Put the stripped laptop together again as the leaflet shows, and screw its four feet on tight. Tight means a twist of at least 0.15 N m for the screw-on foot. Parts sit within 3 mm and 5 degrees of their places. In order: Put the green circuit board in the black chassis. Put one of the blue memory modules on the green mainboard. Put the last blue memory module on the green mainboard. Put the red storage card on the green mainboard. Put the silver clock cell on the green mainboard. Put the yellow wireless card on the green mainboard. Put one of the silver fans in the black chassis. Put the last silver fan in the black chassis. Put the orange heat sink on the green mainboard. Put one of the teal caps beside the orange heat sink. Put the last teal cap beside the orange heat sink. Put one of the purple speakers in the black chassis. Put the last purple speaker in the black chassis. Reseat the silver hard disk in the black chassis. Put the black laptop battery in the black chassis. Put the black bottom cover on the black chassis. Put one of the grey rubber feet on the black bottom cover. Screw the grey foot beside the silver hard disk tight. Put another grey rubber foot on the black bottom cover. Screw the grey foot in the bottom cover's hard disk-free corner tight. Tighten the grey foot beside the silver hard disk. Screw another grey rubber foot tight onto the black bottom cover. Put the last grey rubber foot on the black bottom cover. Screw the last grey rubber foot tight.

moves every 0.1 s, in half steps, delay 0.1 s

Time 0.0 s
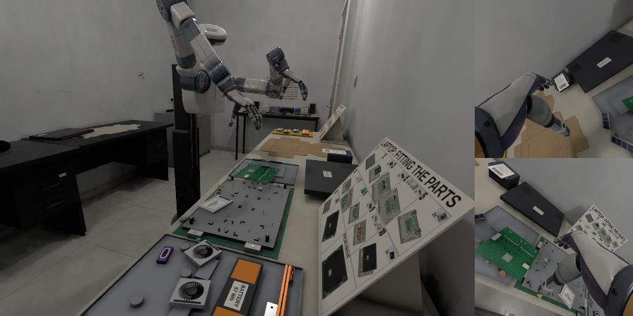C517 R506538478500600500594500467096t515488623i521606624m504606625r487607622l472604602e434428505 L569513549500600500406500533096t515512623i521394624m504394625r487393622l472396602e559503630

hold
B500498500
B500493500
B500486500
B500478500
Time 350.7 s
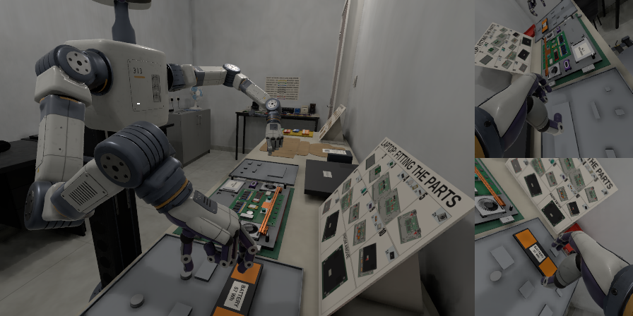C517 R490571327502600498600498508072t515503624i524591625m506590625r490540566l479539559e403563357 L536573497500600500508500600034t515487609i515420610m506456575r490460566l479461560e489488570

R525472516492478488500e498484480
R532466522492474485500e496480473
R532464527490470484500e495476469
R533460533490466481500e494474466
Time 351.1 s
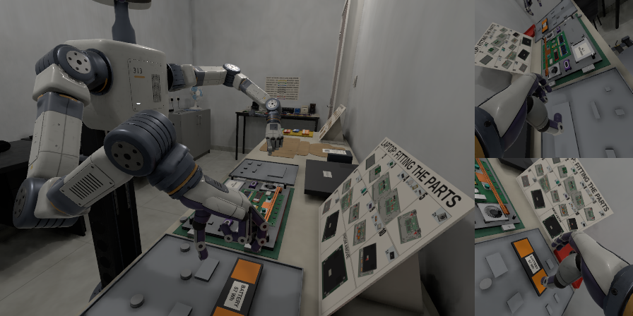C517 R497564331513599493596489527072t515503624i524591625m506590625r490540566l479539559e403559352 L536573497500600500508500600034t515487609i515420610m506456575r490460566l479461560e489488570

R535456540490462478500e493470465
R534454547490458478500e493464462
R528454550491456477500e490460460
R523456553492456475500e487458457
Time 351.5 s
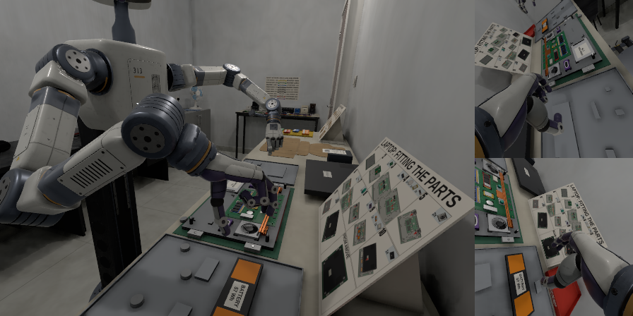C517 R504555341531595492581479555072t515503624i524591625m506590625r490540566l479539559e402551344 L536573497500600500508500600034t515487609i515420610m506456575r490460566l479461560e489488570

R519458555495458475500e484454457
R510460556497460476500e481448458
R504464554499462476500e477444459
R501468551505466475500e474442460
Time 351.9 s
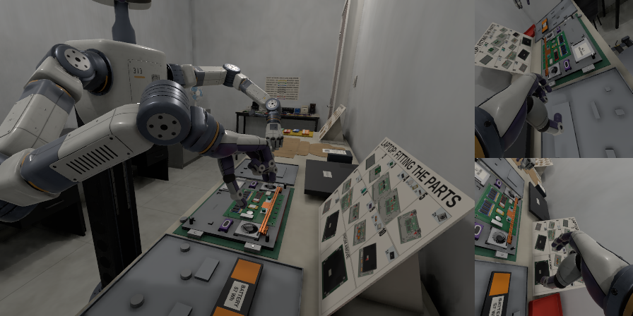C517 R508546353548588500557469576072t515503624i524591625m506590625r490540566l479539559e398541335 L536573497500600500508500600034t515487609i515420610m506456575r490460566l479461560e489488570

R504472545511476475500e473440464
R513480537519490477500e476444469
R525492529527504481500e484452476
R536508520530516483500e493464484
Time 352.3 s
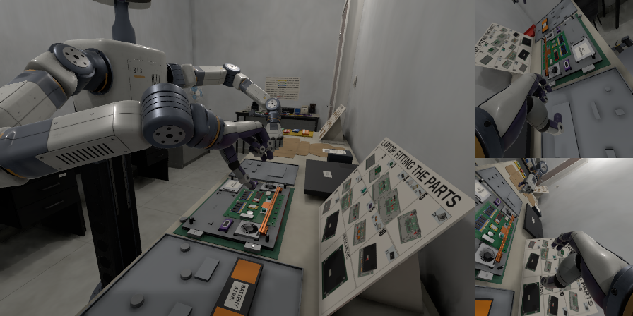C517 R511541362560578515544452576072t515503624i524591625m506590625r490540566l479539559e393529328 L536573497500600500508500600034t515487609i515420610m506456575r490460566l479461560e489488570

R539520512527524486500e498470487
R535534506522528490500e501474490
R525546495516532493500e499476492
R517550480510536495500e498478493
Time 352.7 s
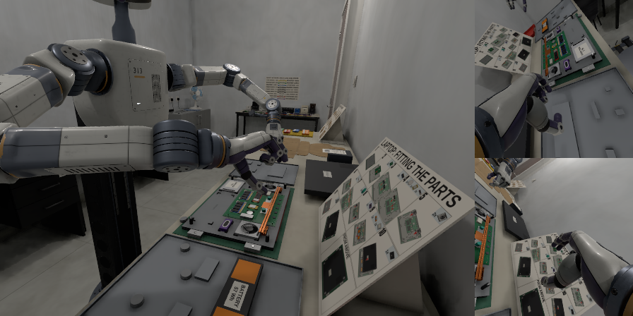C517 R518548363569571515553437557072t515503624i524591625m506590625r490540566l479539559e393523326 L536573497500600500508500600034t515487609i515420610m506456575r490460566l479461560e489488570

R510546467504540498500
R506538458503542503500
R503532450505544507500e498490496
R501526440504544511500e496500499
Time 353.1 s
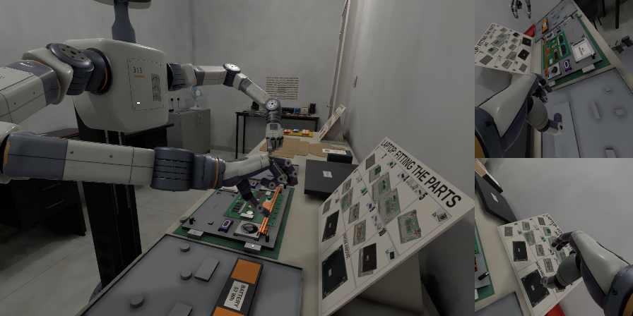C517 R520556354570571496567436537072t515503624i524591625m506590625r490540566l479539559e393519324 L536573497500600500508500600034t515487609i515420610m506456575r490460566l479461560e489488570

R494528432507546516500e496502499
R490520428510546519500e496498499
R483518430515544523500e494500500
R478520437516540524500e494500500
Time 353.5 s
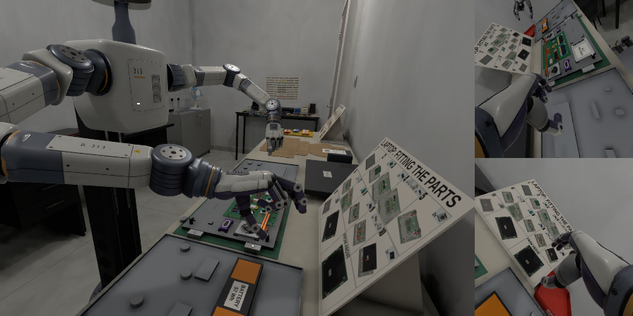C517 R518561338555581481583445508072t515503624i524591625m506590625r490540566l479539559e392520324 L536573497500600500508500600034t515487609i515420610m506456575r490460566l479461560e489488570

R471524447518536525500e494502500
R467524459516530527500e494502500
R464524472518524528500
R460526482518520528500e497500500
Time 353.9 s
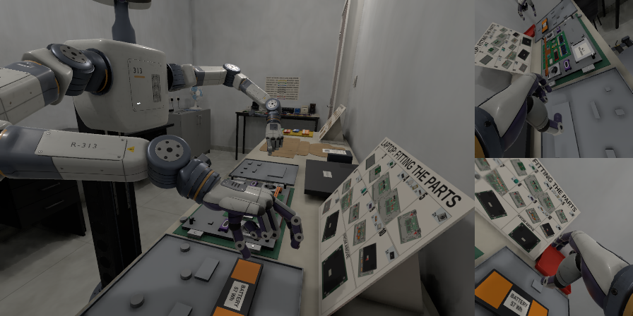C517 R510567329534592482591463482072t515503624i524591625m506590625r490540566l479539559e391519324 L536573497500600500508500600034t515487609i515420610m506456575r490460566l479461560e489488570

R461524490515516529500
R463522497516512527500e499506502
R467516501515510523500
R469516505513506522500
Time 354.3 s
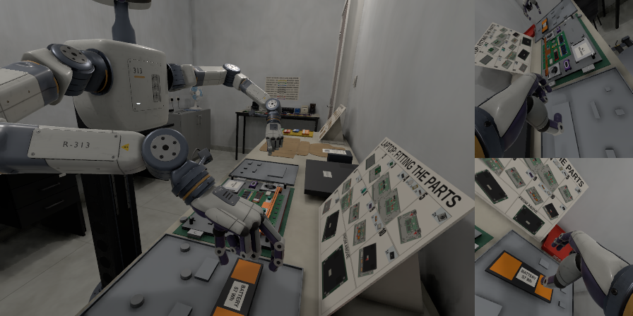C517 R501572328514599491594484469072t515503624i524591625m506590625r490540566l479539559e390520324 L536573497500600500508500600034t515487609i515420610m506456575r490460566l479461560e489488570

R474510506513504519500e499502502
R478508508511502515500
R482506509508502512500
R488504505505500510500
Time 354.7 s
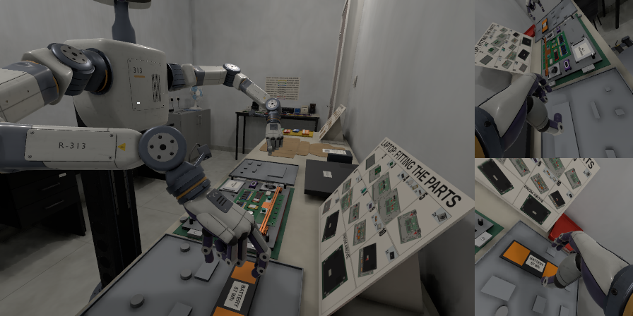C517 R496574330502600498594497467072t515503624i524591625m506590625r490540566l479539559e389520324 L536573497500600500508500600034t515487609i515420610m506456575r490460566l479461560e489488570

R493502502503500505500
hold
hold
hold
R504510501i500499500
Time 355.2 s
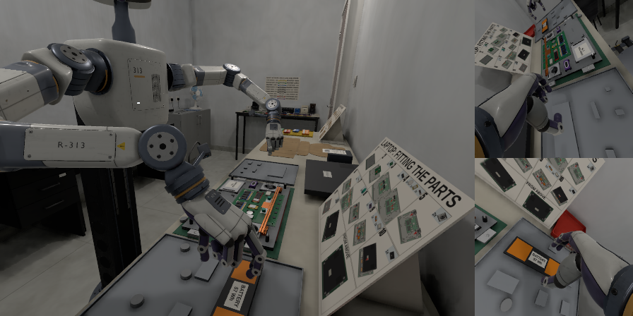C517 R495574331500600500594500467072t515503624i524591625m506590625r490540566l479539559e390520324 L536573497500600500508500600034t515487609i515420610m506456575r490460566l479461560e489488570

R509524502t500501500m500499500
R513538503500500497500
R516544503i500499500
R514544502
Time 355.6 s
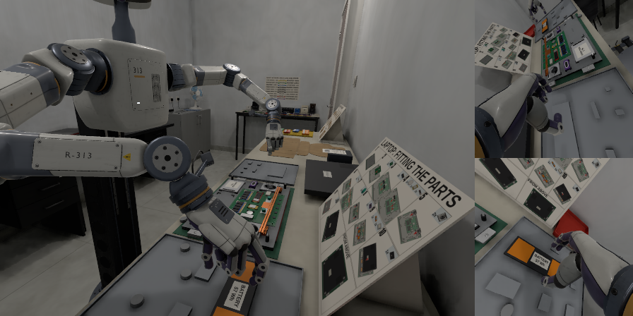C517 R497581331501600500594499467071t515504624i524590625m506590625r490540566l479539559e392523326 L536573497500600500508500600034t515487609i515420610m506456575r490460566l479461560e489488570

R508540499
R506532500
R503524500
R502514501
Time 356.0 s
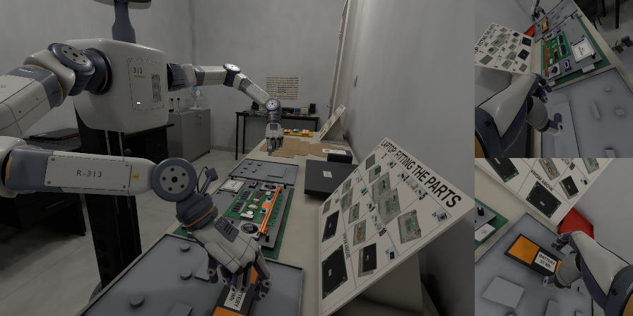C517 R499588331501600500594499467070t515504624i524589625m506589625r490540566l479539559e394527327 L536573497500600500508500600034t515487609i515420610m506456575r490460566l479461560e489488570

R500504500
hold
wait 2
R504504498
R507508498
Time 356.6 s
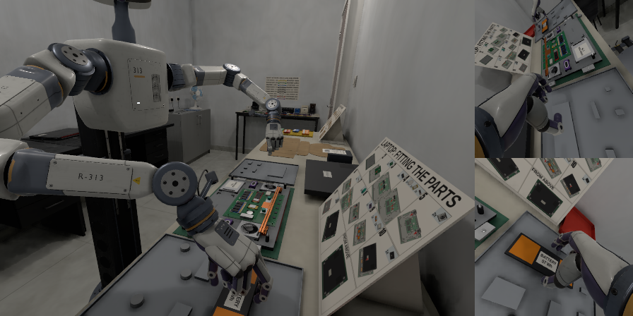C517 R499589331501600500594499467070t515504624i524589625m506589625r490540566l479539559e394527327 L536573497500600500508500600034t515487609i515420610m506456575r490460566l479461560e489488570

R506510500
R502510501
R499508502
hold
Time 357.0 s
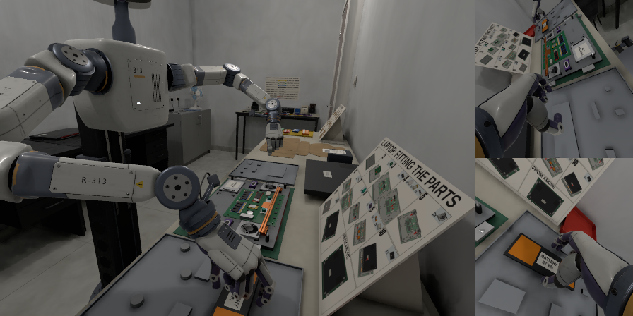C517 R500591331501600500594499467070t515504624i524589625m506589625r490540566l479539559e395528328 L536573497500600500508500600034t515487609i515420610m506456575r490460566l479461560e489488570

hold
hold
R502502501
R503506500
R501508498
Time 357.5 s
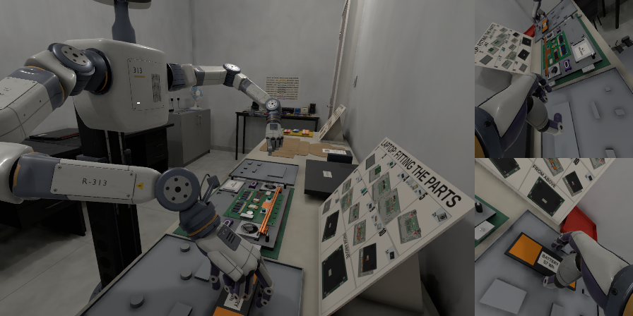C517 R500592331501600500594499467070t515504624i524589625m506589625r490540566l479539559e395528328 L536573497500600500508500600034t515487609i515420610m506456575r490460566l479461560e489488570

R498506499
R500506500
R500506500
R500506500
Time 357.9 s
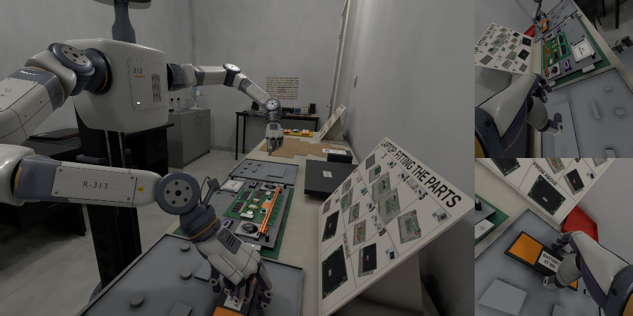C517 R500593331501600500594499467070t515504624i524589625m506589625r490540566l479539559e395529328 L536573497500600500508500600034t515487609i515420610m506456575r490460566l479461560e489488570

hold
R501502498
hold
hold
hold
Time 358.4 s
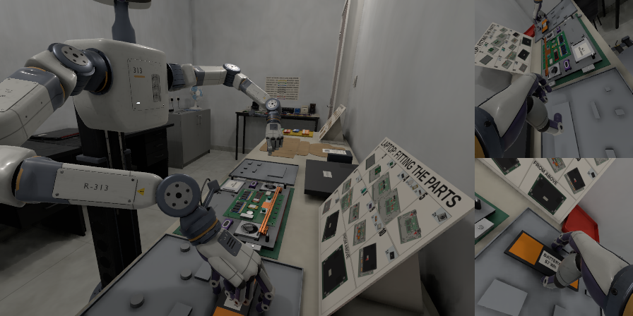C517 R500594331501600500594499467070t515504624i524589625m506589625r490540566l479539559e395529328 L536573497500600500508500600034t515487609i515420610m506456575r490460566l479461560e489488570

Rt500506500i500494500m500495500
hold
Rt500506500i500494500m500495500
Rt500499500i500494500m500495500
Rt500498500i500495500m500495500
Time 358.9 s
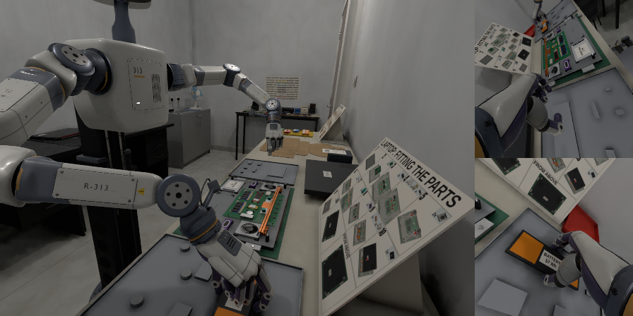C517 R500594331501600500594499467059t515509624i524582625m506583625r490540566l479539559e395529328 L536573497500600500508500600034t515487609i515420610m506456575r490460566l479461560e489488570

Ri500499500m500495500
Ri500501500m500495500
Rt500502500i500499500m500500501
Rt501513500i499494500m500496499r500500498l500500499
Rt501523498i499489499m500491498r500500497l501500497
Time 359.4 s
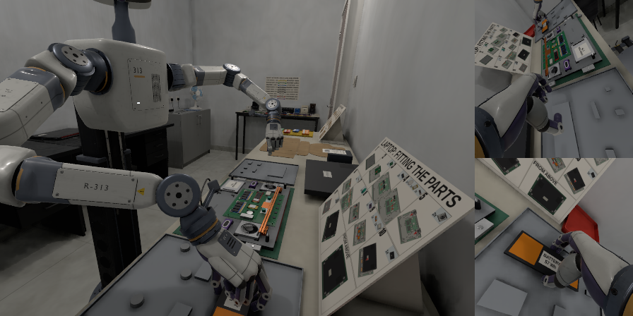C517 R500593331501600500594499467057t515508624i524580625m506580626r490540566l479539559e395529328 L536573497500600500508500600034t515487609i515420610m506456575r490460566l479461560e489488570

Rt502528496i499487498m499488496r500500497
Rr500500497l501501497
Rt502528496i499485498m499486497r500500497
Rm500486497r500500497l500500498
Rr500500497l500500498
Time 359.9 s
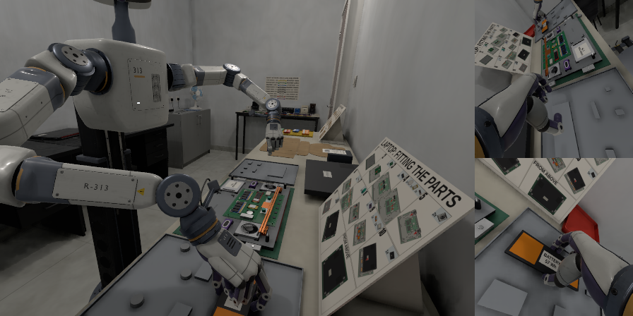C517 R500594331501600500594499467054t515510624i524579625m506579625r490540561l479540555e395529328 L536573497500600500508500600034t515487609i515420610m506456575r490460566l479461560e489488570

R500498500
R499496502t501528496i499486498r500501497l500501498
R500492500
R500486500
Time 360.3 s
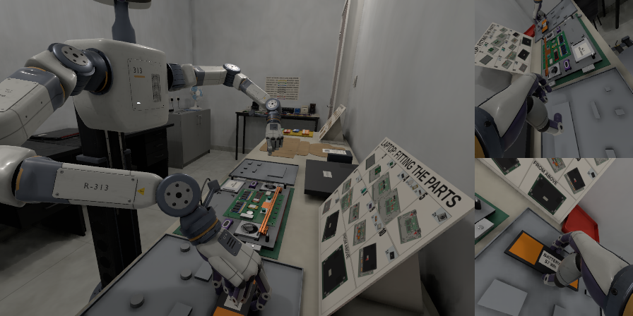C517 R500593331501600500594499467054t515509624i524578625m506579625r490540558l479540553e395529328 L536573497500600500508500600034t515487609i515420610m506456575r490460566l479461560e489488570

R500478500r500501499l500501499
R502472501
R502462504
R499456510r499501499l500501499
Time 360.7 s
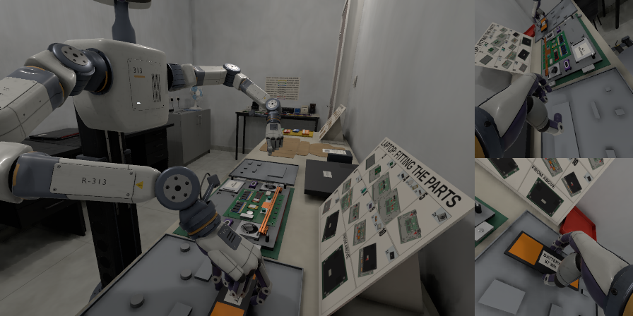C517 R500589331501600500594499467054t515509624i524578625m506579625r490541557l478541552e395527327 L536573497500600500508500600034t515487609i515420610m506456575r490460566l479461560e489488570

R495456525
R490462546
R487474565
R484490578
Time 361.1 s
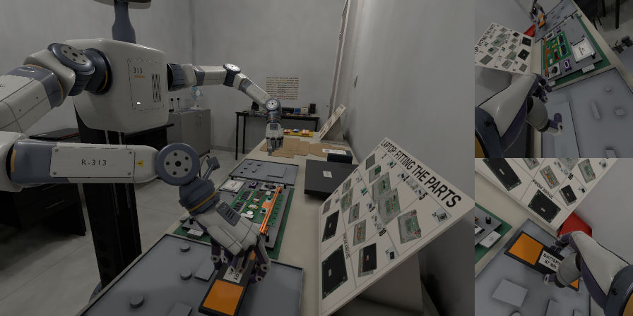C517 R498581338501600500594499467054t514509624i524578625m506579625r490542556l478542551e394526327 L536573497500600500508500600034t515487609i515420610m506456575r490460566l479461560e489488570

R482498587
R480500588
R482498589
R479498590
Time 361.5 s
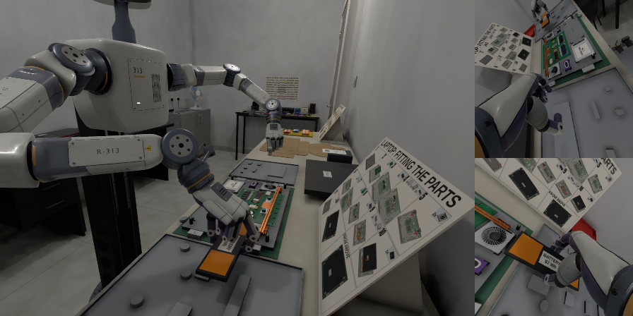C517 R494580356501600499594499467054t514509624i524578625m506579625r490542556l478542551e395530329 L536573497500600500508500600034t515487609i515420610m506456575r490460566l479461560e489488570

R480500588e521524512
R483500588
R487498586
R487498586
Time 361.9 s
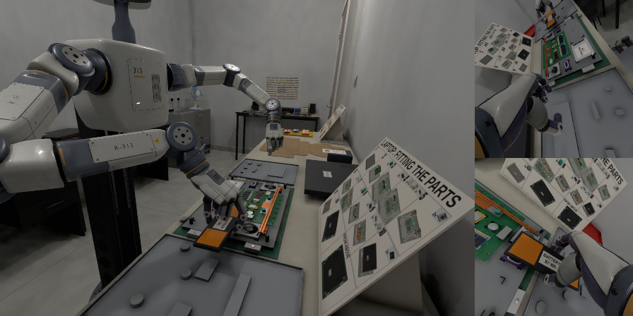C517 R490580374501600500594499467054t514509624i524578625m506579625r490542556l478542551e400536333 L536573497500600500508500600034t515487609i515420610m506456575r490460566l479461560e489488570

R487498586
R485498589
R485498589t503528496r500501500e546536536
R483498585
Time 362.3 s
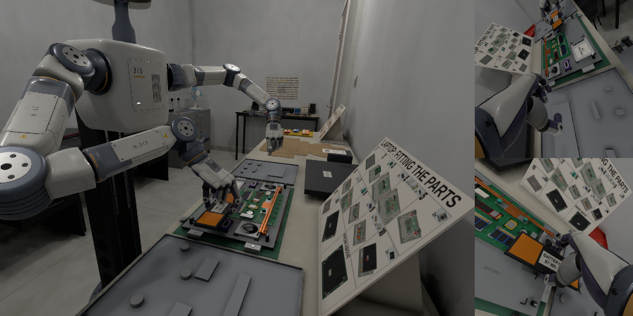C517 R487580393501600500594499467054t514509624i524578625m506579625r490542556l478542551e409545340 L536573497500600500508500600034t515487609i515420610m506456575r490460566l479461560e489488570

R484502584
R484510584
R487520571
R489534553
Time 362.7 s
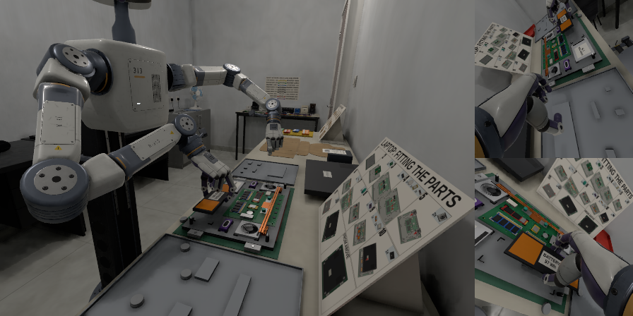C517 R484581410501600500594499467054t515509624i524578625m506579625r490543556l478542551e417553351 L536573497500600500508500600034t515487609i515420610m506456575r490460566l479461560e489488570

R493540530
R498536512
R502522501e494500498
R498510499
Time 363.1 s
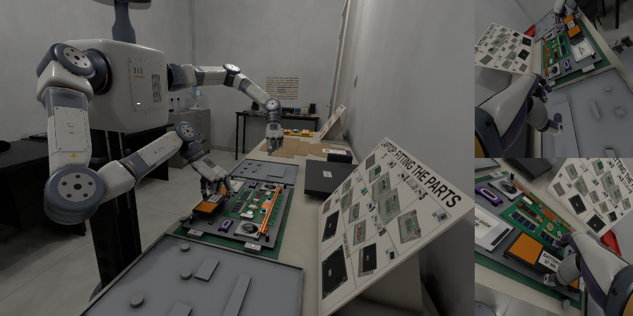C517 R483589416501600500594499467054t515509624i524578625m506578625r490543556l478542551e416556354 L536573497500600500508500600034t515487609i515420610m506456575r490460566l479461560e489488570

hold
R500498500
hold
hold
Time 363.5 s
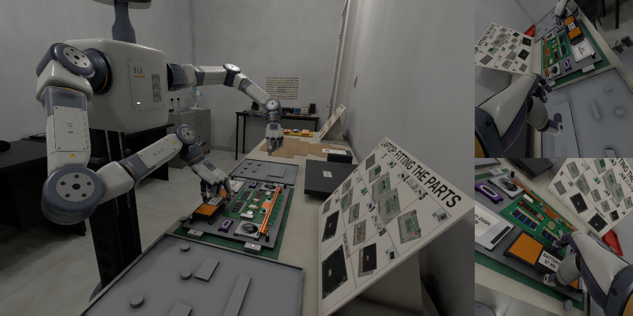C517 R483590416501600500594499467054t515509624i524578625m506578625r490543556l478542551e416556353 L536573497500600500508500600034t515487609i515420610m506456575r490460566l479461560e489488570

hold
R500500500
R501502496
R501506493502498501500
R500506494
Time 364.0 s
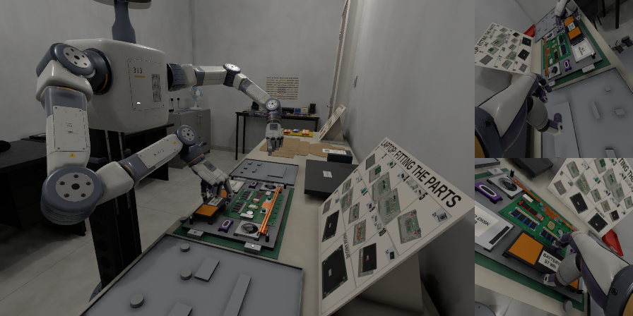C517 R483590415501600500594499467054t515509624i524578625m506578625r490543556l478542551e415555353 L536573497500600500508500600034t515487609i515420610m506456575r490460566l479461560e489488570

R500506497
R498506499
Rt501528496
hold
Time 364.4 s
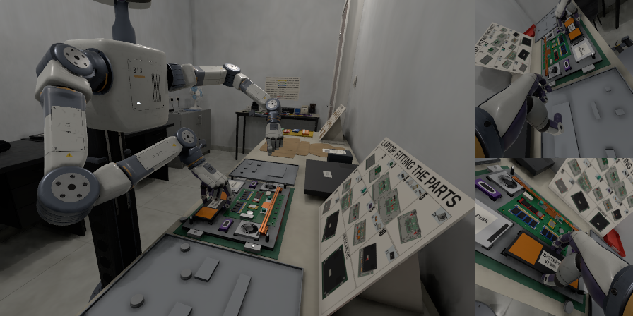C517 R483592414500600500595500468054t515509624i524578625m506578625r490543556l478542551e414555352 L536573497500600500508500600034t515487609i515420610m506456575r490460566l479461560e489488570

hold
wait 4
R502500501500502500500
hold
R502500501
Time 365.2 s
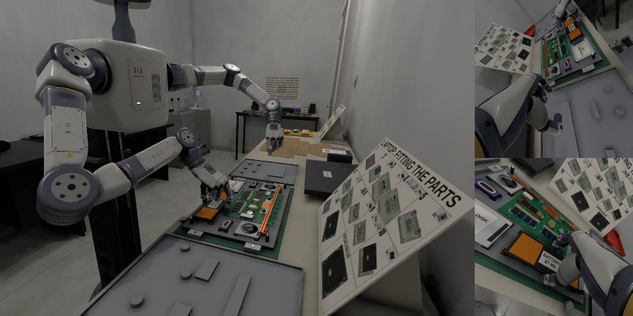C517 R483592415500600500594500467054t515509624i524578625m506579625r490543556l478542551e414556353 L536573497500600500508500600034t515487609i515420610m506456575r490460566l479461560e489488570

R500500500
R500502500
hold
R499500502
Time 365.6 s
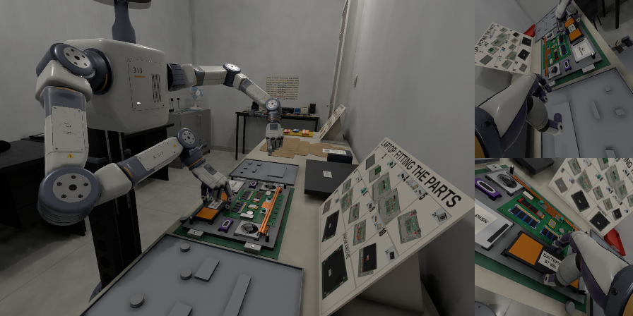C517 R483592415501600500594500467054t515509624i524578625m506579625r490543556l478542551e414556353 L536573497500600500508500600034t515487609i515420610m506456575r490460566l479461560e489488570

R499502502
hold
R500498500
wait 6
R499498502500502500500
hold
hold
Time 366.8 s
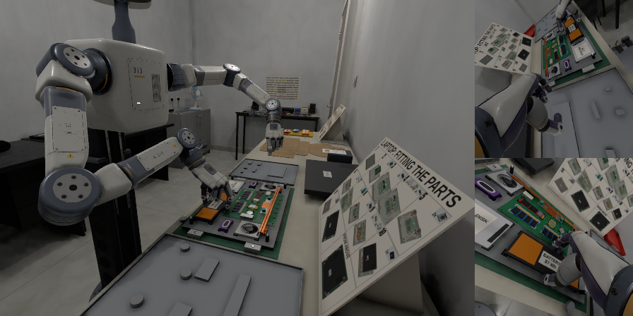C517 R483592415500600500594500466054t515509624i524578625m506579625r490543556l478542551e414556353 L536573497500600500508500600034t515487609i515420610m506456575r490460566l479461560e489488570

hold
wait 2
Rt501515499i499493499m500493499
Rt501500500i500499500m500499500
Rt500498500i500502500m500502500
